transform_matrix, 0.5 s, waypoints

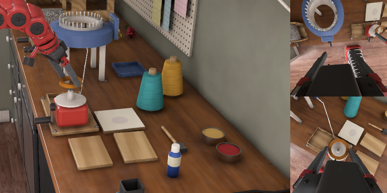R 645 48 165, 45 21 -87, 42 -91 0, 70. L 609 373 403, 0 0 -100, 0 -100 0, 80. Camera 386 -1282 756, 33 84 -43, 94 -33 7
right matrix: 0.787 0.420 0.452 0.645 0.365 -0.908 0.208 0.048 0.498 0.001 -0.867 0.165; gripper: 0.070
left matrix: 1.000 -0.001 0.001 0.609 -0.001 -1.000 -0.002 0.373 0.001 0.002 -1.000 0.403; gripper: 0.080

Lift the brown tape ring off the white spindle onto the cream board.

right matrix: 0.784 0.425 0.453 0.806 0.367 -0.905 0.214 0.031 0.501 -0.002 -0.866 0.158; gripper: 0.056
left matrix: 1.000 -0.001 0.002 0.608 -0.001 -1.000 -0.001 0.373 0.002 0.001 -1.000 0.397
